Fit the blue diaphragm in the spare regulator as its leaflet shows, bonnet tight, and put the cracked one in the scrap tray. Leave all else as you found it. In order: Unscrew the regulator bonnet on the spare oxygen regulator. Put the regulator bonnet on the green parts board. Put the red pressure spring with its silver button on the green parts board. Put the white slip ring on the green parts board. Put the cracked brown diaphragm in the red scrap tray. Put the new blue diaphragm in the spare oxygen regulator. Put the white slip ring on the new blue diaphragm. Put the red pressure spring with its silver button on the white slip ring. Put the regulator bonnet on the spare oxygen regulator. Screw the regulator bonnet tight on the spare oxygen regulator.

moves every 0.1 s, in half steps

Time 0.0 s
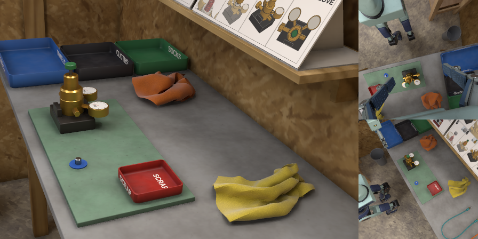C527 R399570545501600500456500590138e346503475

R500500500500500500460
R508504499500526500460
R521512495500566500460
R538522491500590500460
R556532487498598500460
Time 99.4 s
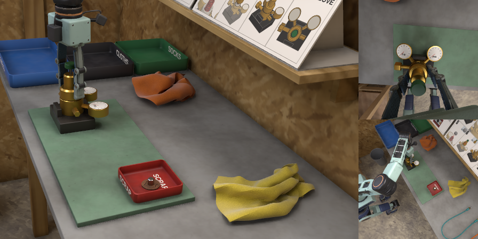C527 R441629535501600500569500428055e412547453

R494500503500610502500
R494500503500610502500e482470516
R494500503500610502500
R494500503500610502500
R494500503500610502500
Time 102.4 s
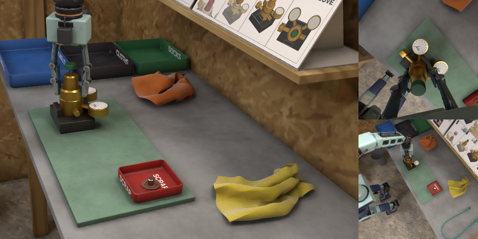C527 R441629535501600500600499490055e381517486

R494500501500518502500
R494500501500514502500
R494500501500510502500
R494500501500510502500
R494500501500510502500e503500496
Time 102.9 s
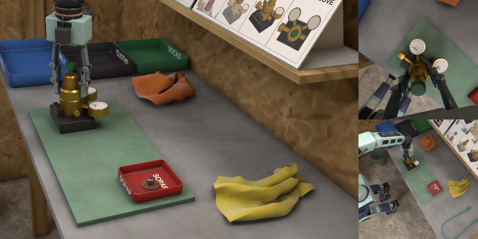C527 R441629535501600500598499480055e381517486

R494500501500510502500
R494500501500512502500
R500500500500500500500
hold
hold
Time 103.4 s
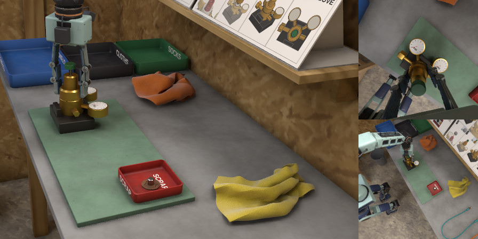C527 R441629535501600500598499479055e381517486

hold
hold
R500500500500498500515
hold
hold
hold
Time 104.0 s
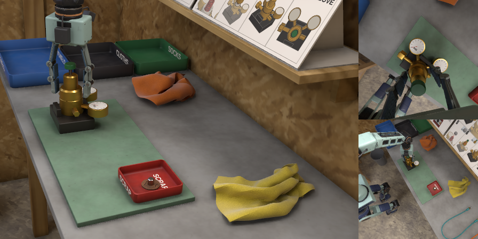C527 R441629535501600500598499480071e381517486

R500492500
R500476500
R500452500
R500422500
R500402502
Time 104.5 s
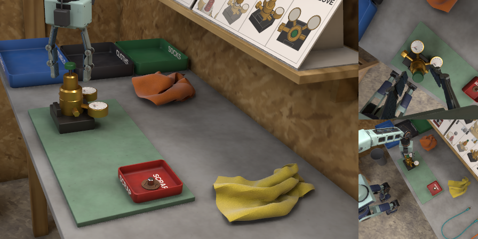C527 R441616535501600500598499480071e377515484

R500398500500500502500
R502408500
R500436500
R500464500
R500488500
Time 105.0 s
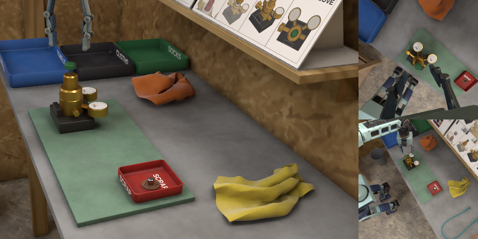C527 R441598535500600500598500480071e372512483

hold
hold
hold
hold
hold
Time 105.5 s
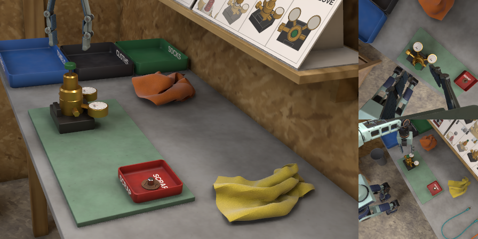C527 R441598535500600500598500480071e372512483

hold
hold
hold
hold
hold
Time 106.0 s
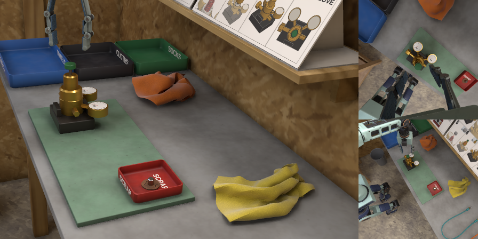C527 R441598535500600500598500480071e372512483

done
